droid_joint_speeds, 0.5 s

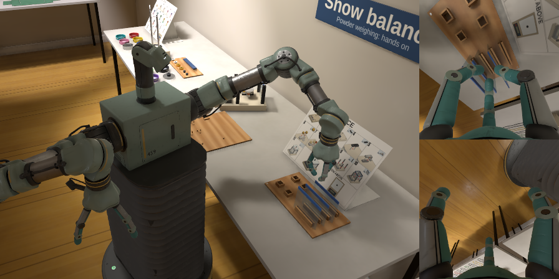R joints 125 68 -94 124 -112 134 100, 340 -329 272, -1 0 -100, 0 100 0, 142, tips 0 -82 147, 71 41 147, -71 41 147. L joints -43 136 20 87 -74 75 69, 509 426 161, 0 1 -100, 25 97 1, 22, tips 0 20 147, 16 -10 146, -16 -9 146. Torso joints 251. Base. Camera 1020 -558 1029, -62 53 -58, 64 77 2

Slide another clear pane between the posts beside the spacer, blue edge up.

[0.01, 0.00, 0.00, 0.01, 0.00, 0.00, 0.00, 0.00, 0.000, 0.000, 0.000, 0.000, 0.000, 0.000, 0.000, 0.000, 0.000, 0.01, -0.01, 0.00, 0.01, 0.00, 0.00, 0.01, 0.84, 0.000, 0.000, 0.000, 0.000, 0.000, 0.000, 0.000, 0.000, 0.000, 0.000, 0.098, -0.028, 0.002]
